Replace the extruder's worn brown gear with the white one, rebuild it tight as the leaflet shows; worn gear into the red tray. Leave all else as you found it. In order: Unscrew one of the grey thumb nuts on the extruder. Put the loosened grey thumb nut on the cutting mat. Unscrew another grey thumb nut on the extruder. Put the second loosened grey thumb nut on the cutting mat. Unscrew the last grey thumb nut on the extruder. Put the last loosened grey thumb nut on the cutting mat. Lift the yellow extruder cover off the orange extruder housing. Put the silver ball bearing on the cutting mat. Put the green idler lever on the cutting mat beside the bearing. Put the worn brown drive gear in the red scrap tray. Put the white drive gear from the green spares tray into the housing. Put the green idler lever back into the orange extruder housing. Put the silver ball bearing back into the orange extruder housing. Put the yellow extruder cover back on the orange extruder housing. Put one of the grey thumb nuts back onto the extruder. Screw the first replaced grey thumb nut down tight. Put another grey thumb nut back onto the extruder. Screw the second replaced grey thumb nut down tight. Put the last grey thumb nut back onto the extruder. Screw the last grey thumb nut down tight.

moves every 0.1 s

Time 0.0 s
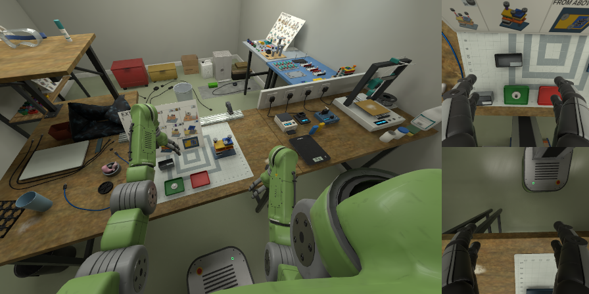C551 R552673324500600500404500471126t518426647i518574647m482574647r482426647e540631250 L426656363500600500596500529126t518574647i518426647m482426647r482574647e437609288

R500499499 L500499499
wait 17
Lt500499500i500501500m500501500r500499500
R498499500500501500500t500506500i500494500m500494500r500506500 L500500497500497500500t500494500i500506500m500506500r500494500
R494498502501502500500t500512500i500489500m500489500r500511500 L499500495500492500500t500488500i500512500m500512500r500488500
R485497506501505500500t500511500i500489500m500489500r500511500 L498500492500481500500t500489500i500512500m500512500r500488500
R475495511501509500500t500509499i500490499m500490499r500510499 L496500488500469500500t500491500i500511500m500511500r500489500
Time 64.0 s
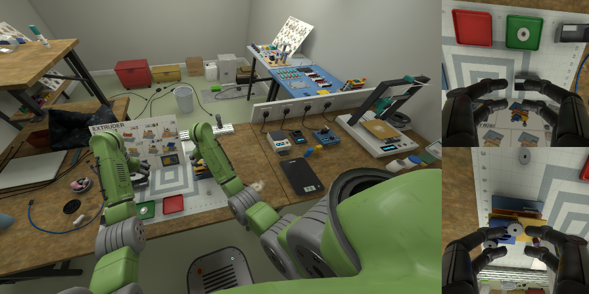C551 R476669361496599514403500474029t518477631i518522630m482522631r482478631e519631290 L402663333500600500404500473022t518519631i518481630m482481630r482518630e431623265

R509499499500562500500
R509500497500562500500
R508500495500561500500
R508500494500561500500
R506499492500561500500
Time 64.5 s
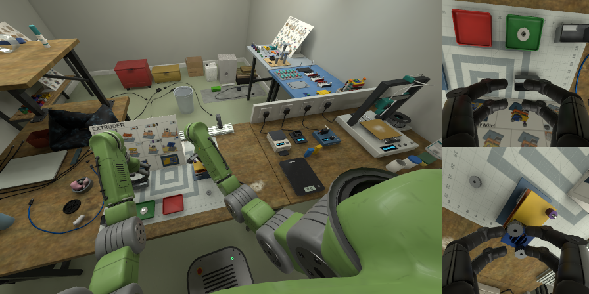C551 R481670359511599509435500576029t518477631i518522630m482522631r482478631e516631292 L402663333500600500404500473022t518519631i518481630m482481630r482518630e431623265

R504499492500562500500e495490507 Le499501501
R502500491500561500500
R501500491500557500500
R501500493500537500500
hold
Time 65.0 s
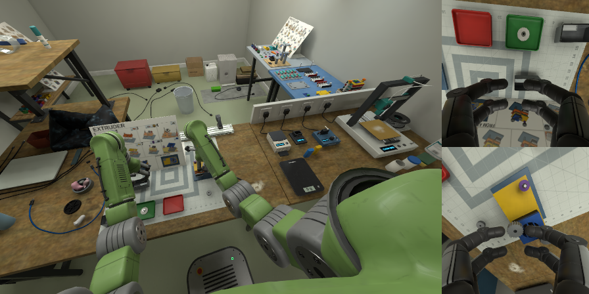C551 R481671355514599496527500596029t518477631i518522630m482522631r482478631e514629295 L402664333500600500404500473022t518519631i518481630m482481630r482518630e431624265

hold
hold
Rt500506500i500495500m500495500r500505500
hold
Ri500495500m500495500r500505500
R501499499500499500500t500498500i500499500m500498500r500502500
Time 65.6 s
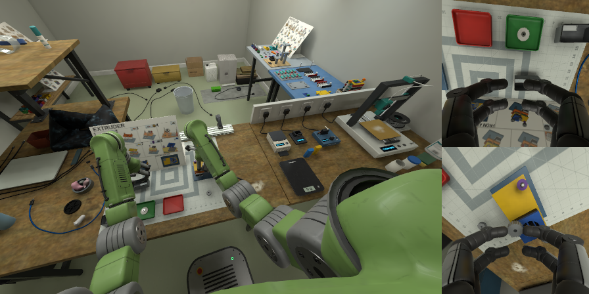C551 R481671355514599496528500596021t518482631i518519631m482517631r482483631e514629295 L402664333500600500404500473022t518519631i518481630m482481630r482518630e431624265

R502500499t500501498i500496498m500497498r500503498
R502500499500498500500t500502498i500495497m500496497r500504497
R501499500500494500500t500504499i500494498m500495498r500505498
R501499501500486500500
R501499503500467500500
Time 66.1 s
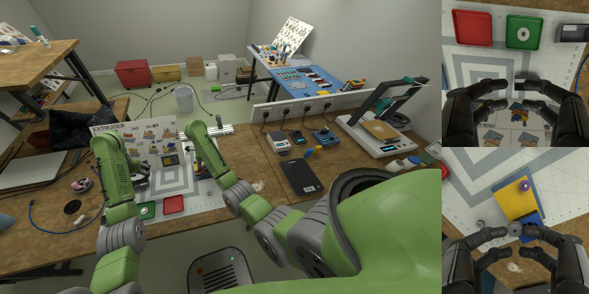C551 R482671355515599497518500598020t518482630i518517630m482512628r482488628e515629295 L402664333500600500404500473022t518519631i518481630m482481630r482518630e431624265

R501500506500449500500i500494498
R499500507500440500500
R498500507500438500500
R496500505500438500500
R495500504500439500500
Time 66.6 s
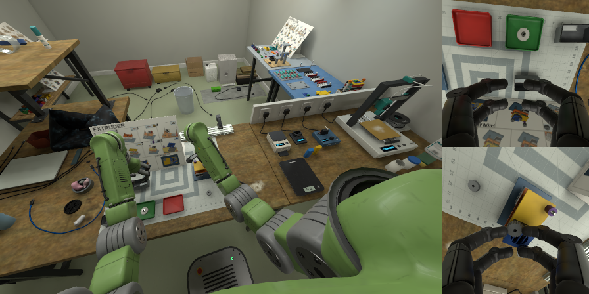C551 R480670360510599511425500566020t518482630i518517630m482511628r482489628e516631292 L402664333500600500404500473022t518519631i518481630m482481630r482518630e431624265

R494500503500439500500
R493500501500438500500
R493500499500438500500
R493501498500439500500
R494501496500439500500
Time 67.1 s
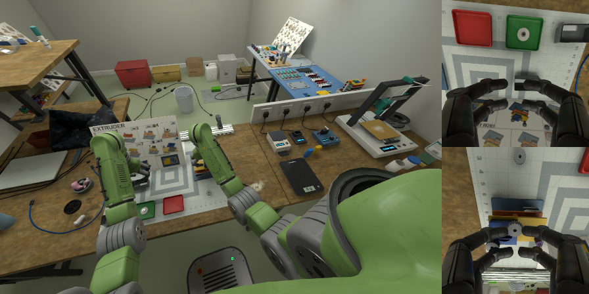C551 R475670360495599513408500462019t518482630i518517630m482511628r482489628e519631290 L402664333500600500404500473022t518519631i518481630m482481630r482518630e431624265

R494500494500438500500
R496501493499438500500
R497501492499439500500
R499500491500439500500
R501500491500438500500
